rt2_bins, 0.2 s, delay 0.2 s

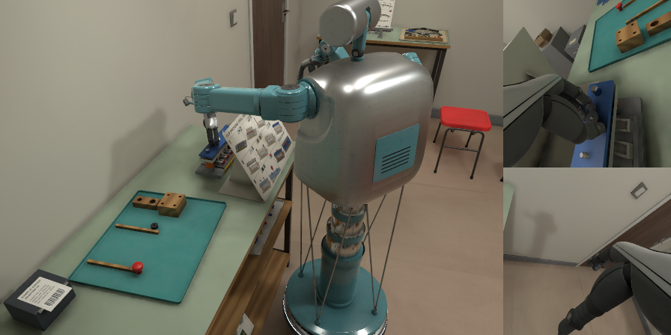R 515 -181 242, 0 0 -100, 100 0 0, 96, tips 15 -12 123, 21 106 124, 4 106 125. L 465 329 120, 0 -1 -100, 98 -19 0, 20, tips 21 -28 124, 24 -66 125, 5 -60 124. Base. Camera -771 836 898, 72 -40 -57, -50 -86 -3

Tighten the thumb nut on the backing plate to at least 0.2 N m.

0 128 128 128 128 128 128 0 128 128 128 128 128 128 128 128 128 128 128 128 128 128 129 169 125 129 128 128 129 128 129 123 129 128 128 128
